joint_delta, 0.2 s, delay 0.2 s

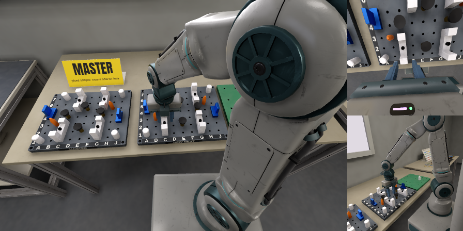R joints -40 5 -10 131 2 44 26, 355 176 124, 0 1 -100, 5 -100 -1, 37. Torso joints 496. Base. Head -1 54. Camera -4 149 647, 58 -1 -81, -1 -100 0

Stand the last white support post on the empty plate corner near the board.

R626471414538496496291500 B500500500 E499500
